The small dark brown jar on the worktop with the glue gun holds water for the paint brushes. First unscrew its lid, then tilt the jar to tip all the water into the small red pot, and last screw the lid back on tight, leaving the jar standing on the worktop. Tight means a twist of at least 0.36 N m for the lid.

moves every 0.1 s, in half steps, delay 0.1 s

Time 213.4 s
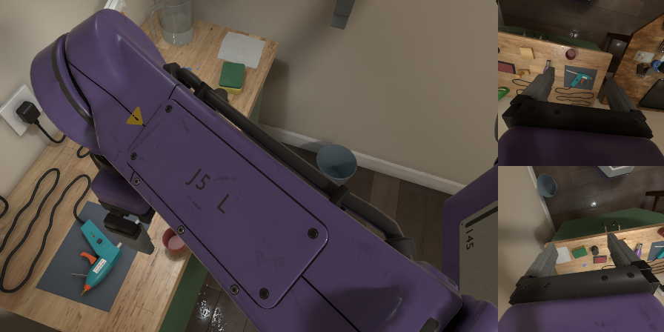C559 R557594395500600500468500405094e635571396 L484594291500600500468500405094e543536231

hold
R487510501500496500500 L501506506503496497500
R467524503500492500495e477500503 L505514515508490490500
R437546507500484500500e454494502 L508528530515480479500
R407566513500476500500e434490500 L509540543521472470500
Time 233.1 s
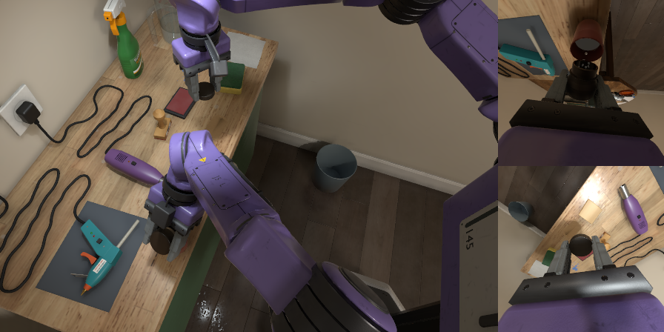C559 R491628371500600500417500444040e575568375 L473659297468582452583500445049e530581257

hold
L500500500510498494500
L498504498519496488500
L497504493533492480500
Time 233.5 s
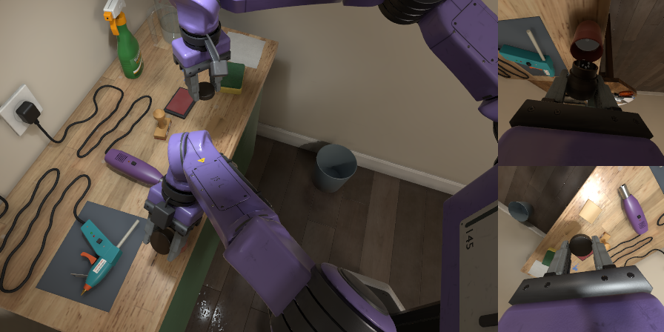C559 R491628371500600500417500444040e575568375 L473659297470584455584500445049e530580256

L498504491542488474500
L497498493549486470500
L497494495552486468500e456486409
L497486503553486471500
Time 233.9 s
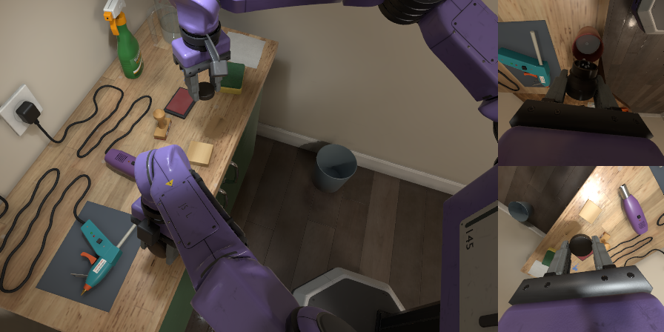C559 R491628371500600500417500444040e575568375 L472660295487596477587500451049e524575245

L501480515555486473500
L507472534555486475500
L513468554555488475500
L520466578556488475500e486524462
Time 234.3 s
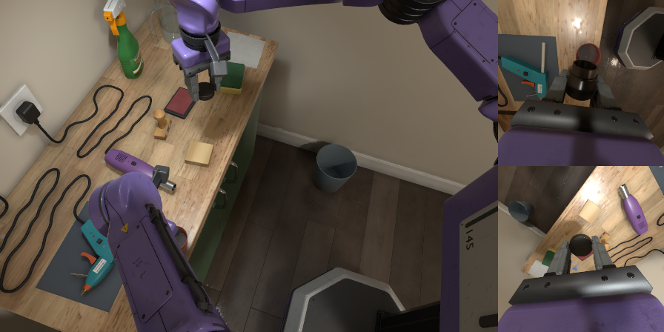C559 R491628371500600500417500444040e575568375 L473656299504599511591500459049e518574230

L523466593556486477500e487534473
L528466608558486480500
L532468615558486480500
L535474624557486482500
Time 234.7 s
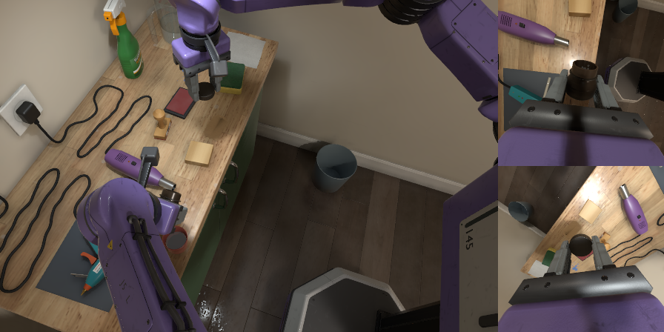C559 R491628371500600500417500444040e575568375 L477650317516588545594500467049e515579225

L534480626559486482500
Re498500500 L534484628559486484500e501576523
L532486628561486484500
L531486623560486486500
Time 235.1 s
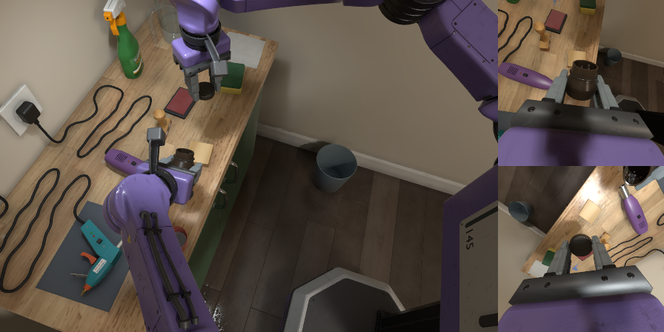C559 R491628371500600500417500444040e575568375 L483646340519565574597500475049e515589228

L530486617560486488500
L527486604560486488500
L523486593559486490500
L517488573557486492500
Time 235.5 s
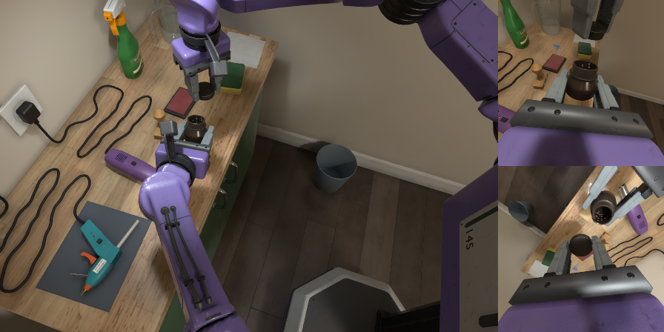C559 R491628371500600500417500444040e575568375 L488643360517531593598500482049e519606236

R499500496 L513490556551486493500
R496500481 L508494539538486496500
R493500464 L507496526523488497500
R495500468 L503498513511492498500
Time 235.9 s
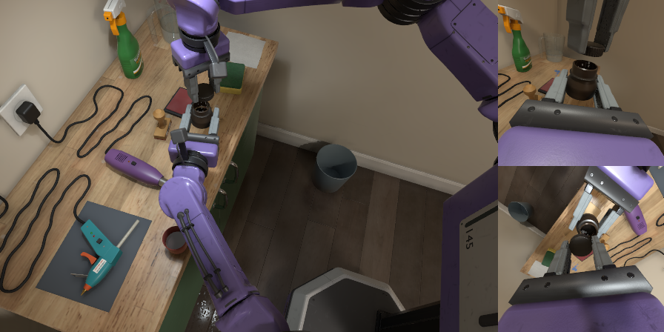C559 R491628370500600500417500444040e575568374 L490641370510505599599500490049e529620246

R498500481 L503500505504496499500
hold
L502500502
hold
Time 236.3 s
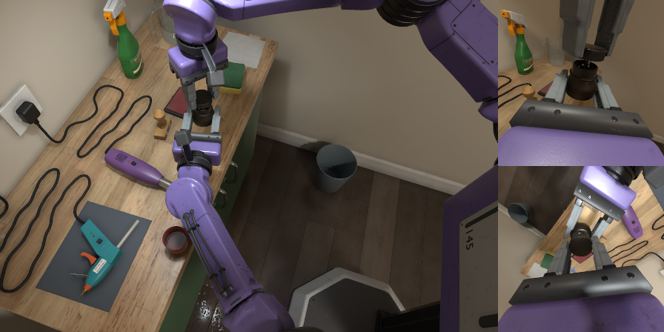C559 R490628366500600500417500444040e574567373 L491641371506500600600500494049e531622247

hold
R500506500
R500514500
R500520500
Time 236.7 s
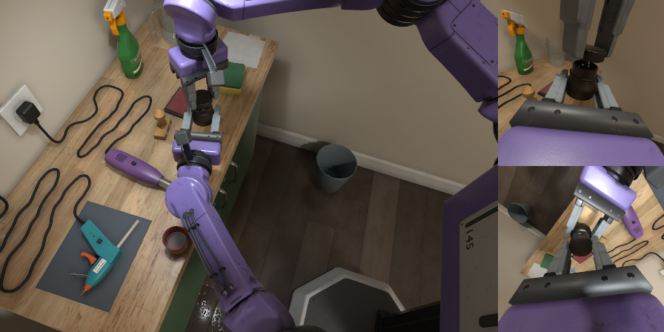C559 R490629366500600500417500444040e574568373 L491641371507500600600500493049e531622248

R500520500
R500518500
R500514500500504500500
R500508500500520500500
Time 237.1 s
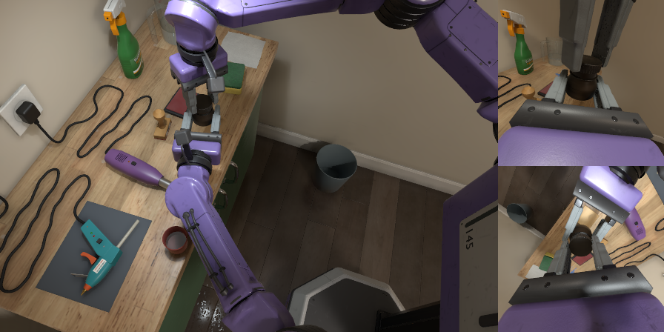C559 R490633366500600500417500444040e573569374 L490641371507500600600500493049e531622248

R500504498500540500500
R500504500500570500500
R500502500500592500500
R500502500500610500500
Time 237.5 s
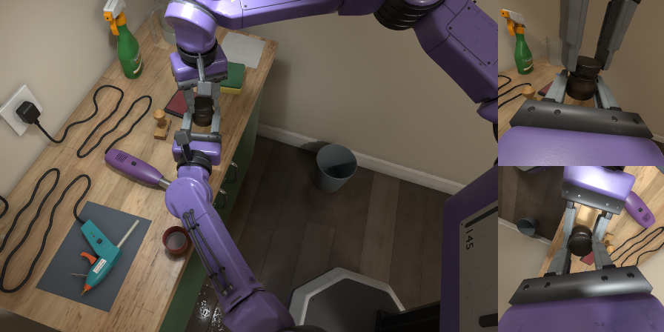C559 R490633366500600500404501471040e573570374 L490641371507500600600500493049e531622248

R500502498500618502500
R500502498500624502500
R500502498500624502500
R500502500500626500500
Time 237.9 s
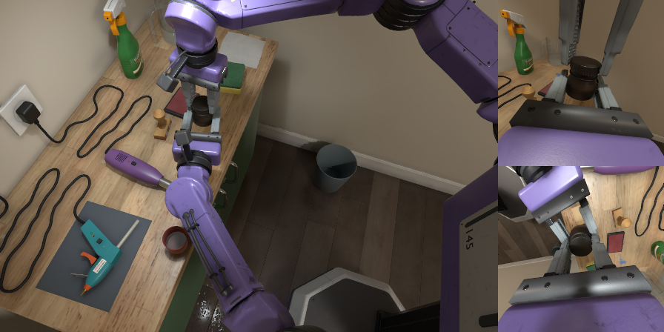C559 R490633366500600500406500534040e573570374 L491641371507500600600500493049e531622248

R500502500500624500500
R500502500500624500500
R500502498500624502500
R502502498500626502500
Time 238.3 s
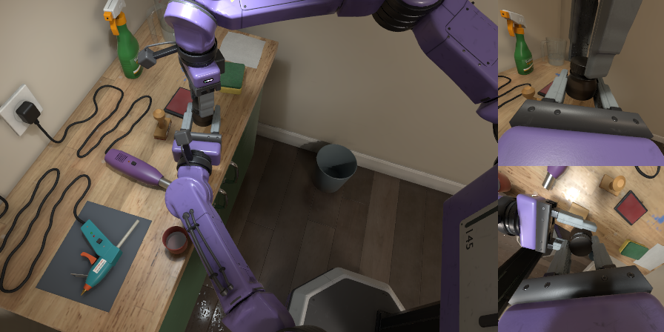C559 R490633366501600500458500591040e573570374 L491641371507500600600500493049e531622248

R502502498500626500500
R500502498500624500500 L500498500
R500502498500624500500
R500502498500624500500
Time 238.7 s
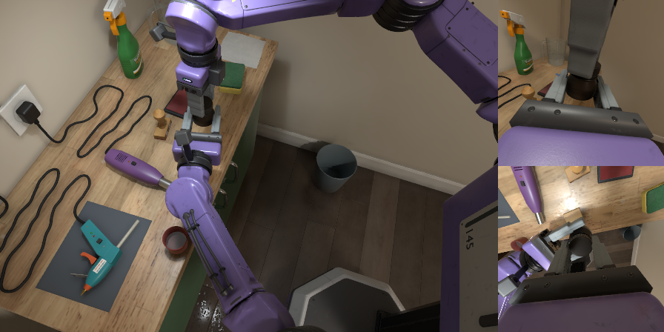C559 R490633366500600500544500590040e573571374 L491641371507500600600500493049e531622248

R500502500500624500500
R502502500500624500500
R502502500500624500500
R500502498500624500500
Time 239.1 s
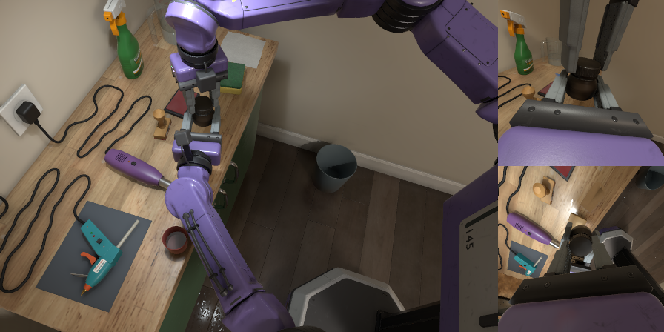C559 R490633366500600500595500532040e573571375 L491641371507500600600500493049e531622247

R500502498500624500500
R500502498500624500500
R500502498500622500500
R500500498500608500500
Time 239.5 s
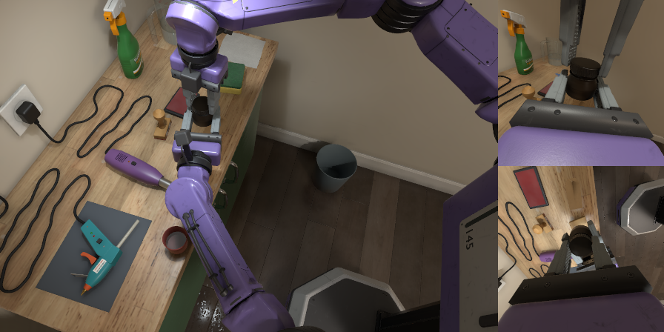C559 R490634366500600500589500455040e574572375 L491641371507500600600500493049e531622247

R500500498500592500500
R500500500500572500500
R500502500500554500500
R500502502500532500500
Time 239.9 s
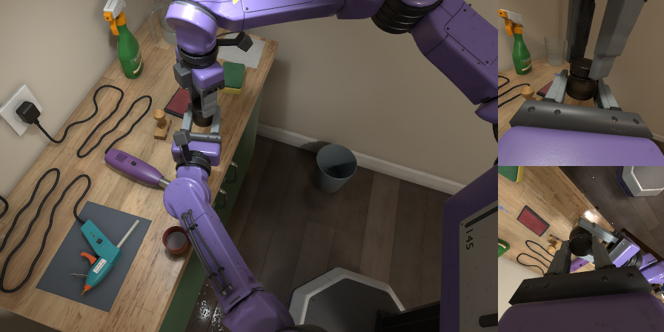C559 R490634366500600500554500416040e574572375 L491641371509500600600500491049e531621248

hold
hold
R498500500500508502500
hold
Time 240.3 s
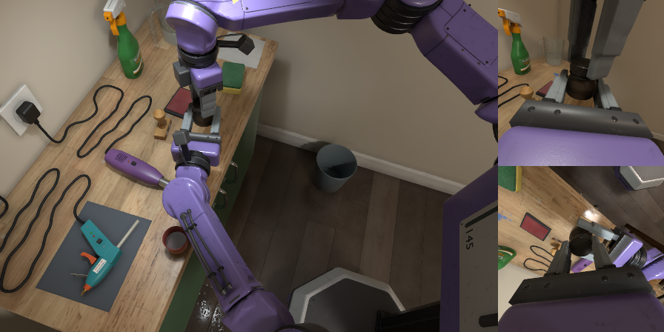C559 R491634366500600500548500412040e574573375 L491641371510500600600500490048e531621248

hold
L497500503500492500532
hold
hold
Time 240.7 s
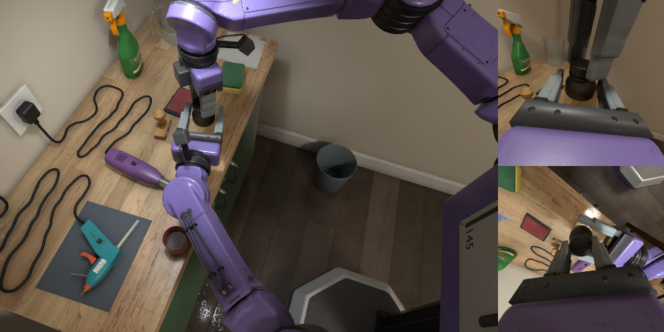C559 R490634366500600500545500411040e574573375 L491641371509500600600500491078e531621248

hold
L497500497
L498500483
L497500467500500500507
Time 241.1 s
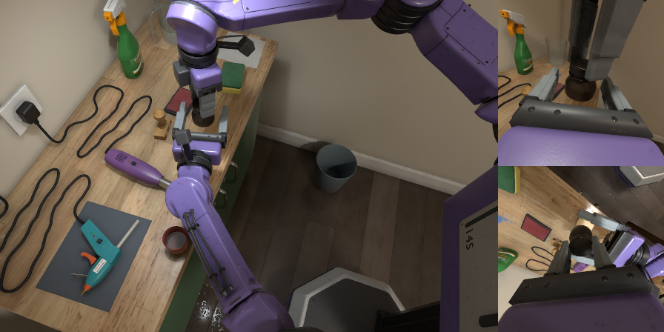C559 R490634366500600500544500410040e574573375 L491641371507500600600500493080e531622247

L496500442
L496500423500500500512e471526406
L496500415
L496500421
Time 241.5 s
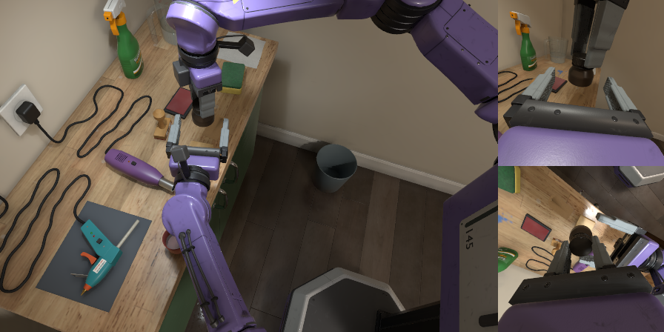C559 R490634366500600500544500410040e574573375 L490641360506501600600500494092e526625235

L497498438
R501500504 L499500457
R506500522 L499498475
R509500545
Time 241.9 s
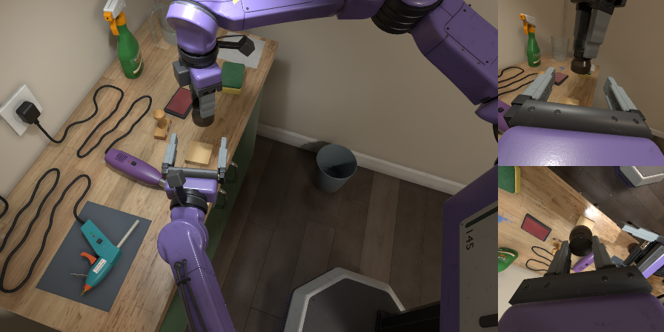C559 R490634366500600500545500410040e574573375 L489641349506501600600500494092e523627221

R516500577
R521502601 L502500502
R523508613
R523520611
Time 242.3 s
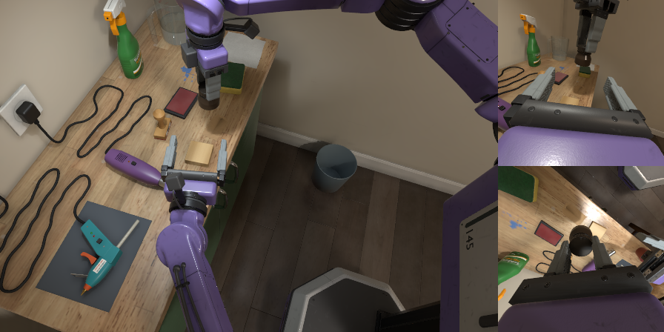C559 R493634380500600500545500410040e577573379 L489641349506500600600500494092e523627220

R521540603
R518564588
R514586567
R509602543
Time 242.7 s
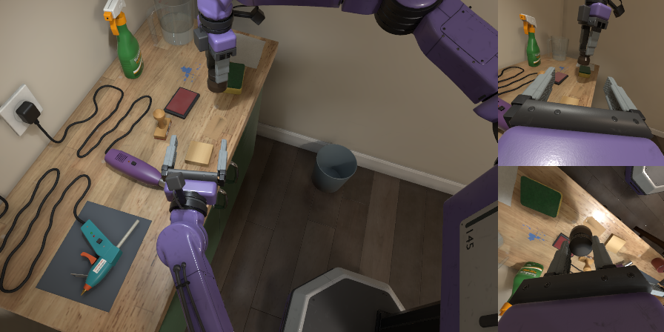C559 R497642399500600500545500411040e579578382 L489641349506500600600500494092e523627220

R504600521
R501590506
R500568500
R500550498
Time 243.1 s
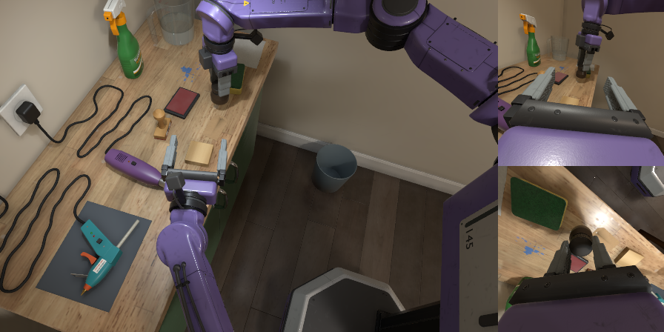C559 R498659403500600500545500410040e578587382 L489641349506500600600500494092e523627220

R500532500
R500520498
R500510500
hold
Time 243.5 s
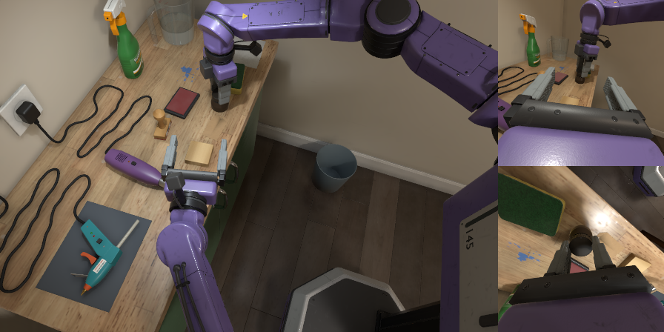C559 R498667403500600500545500410040e577591382 L489641349506500600600500494092e523627220

hold
hold
R500500498500500500527
hold
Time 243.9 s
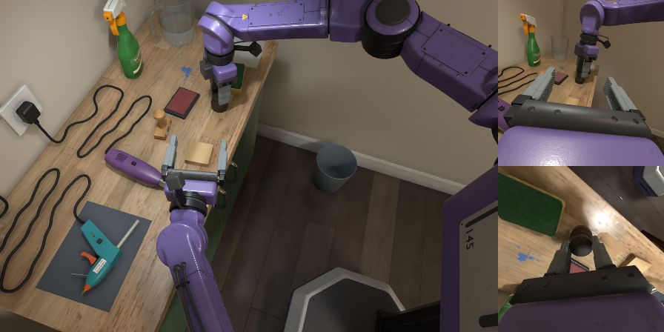C559 R498667403500600500545500410040e577591382 L489641349506500600600500494092e523627220

hold
hold
R500488500
R500470500
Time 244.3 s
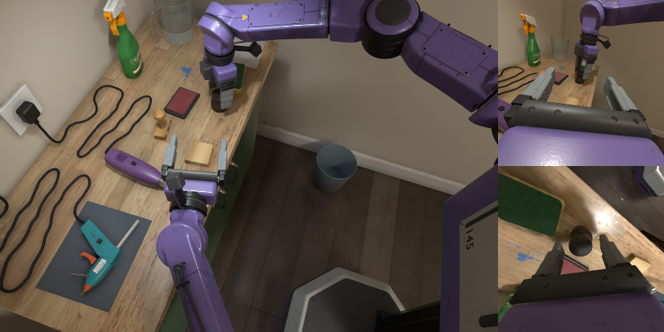C559 R498667403500600500545500410067e577591382 L489641349506500600600500494092e523627220

R500444500500500500507
R500418500
R500402498500500500504
R500398498
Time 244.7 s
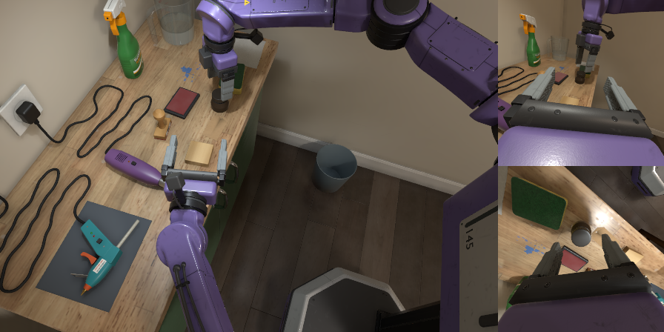C559 R498656403499600500545500410079e578587382 L489641349506500600600500494092e523627220

R502414498
R502434500
R500460500
R500480500
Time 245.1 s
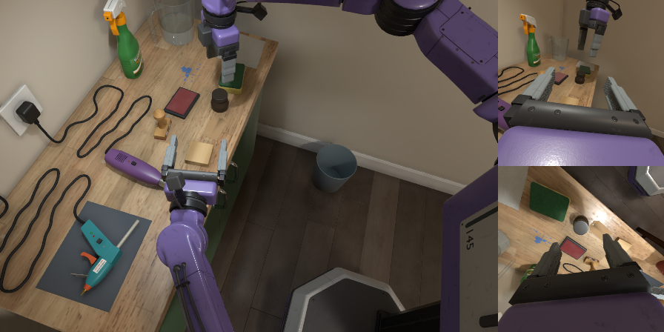C559 R498641403499600500544500410078e580579383 L489641349506500600600500494092e523627220

R500494500500500498504
hold
hold
R500500498500500500497
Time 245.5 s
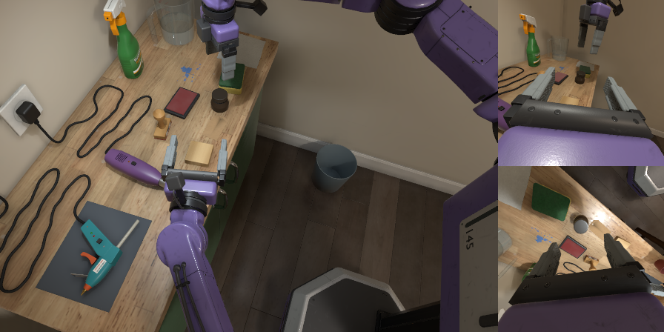C559 R498639403500600500544500410082e579578382 L489641349506500600600500494092e523627220

hold
hold
hold
hold
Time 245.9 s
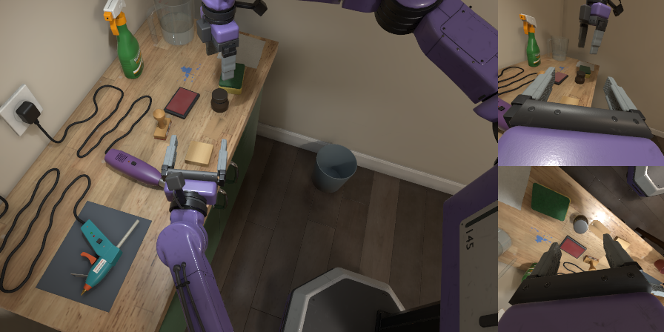C559 R498639403500600500545500410079e579578382 L489641349506500600600500494092e523627220

hold
R500500500
hold
hold
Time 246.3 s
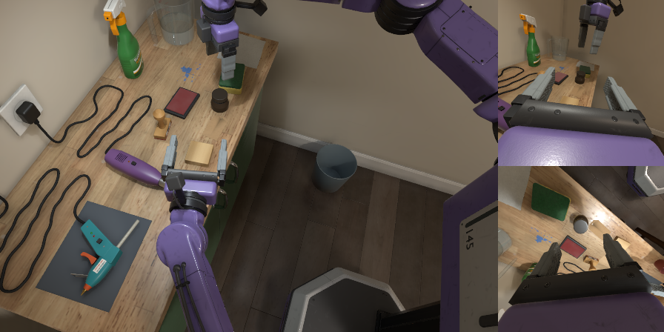C559 R498639403500600500544500410079e579578382 L489641349506500600600500494092e523627220

hold
hold
hold
hold
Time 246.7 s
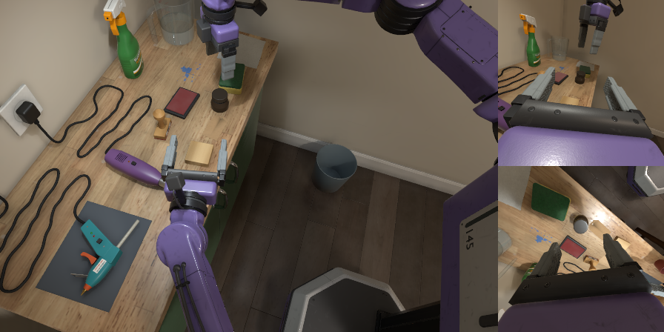C559 R498639403500600500545500410079e579578382 L489641349506500600600500494092e523627220

hold
hold
hold
hold
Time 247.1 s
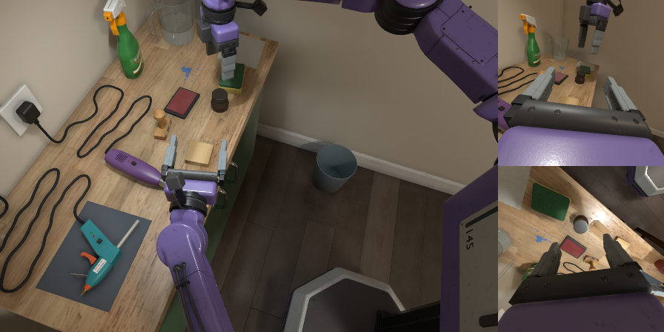C559 R498639403500600500545500410079e579578382 L489641349506500600600500494092e523627220

done
